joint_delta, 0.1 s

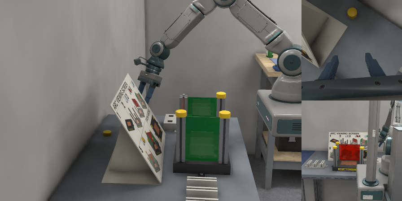R joints 17 43 14 95 23 27 -66, 678 -6 128, 34 29 -90, 63 -78 -2, 58. Torso joints 614. Base. Camera 495 1586 619, 9 -95 -30, -100 -9 -2

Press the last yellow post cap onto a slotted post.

R523556532443498501455500 B500500500
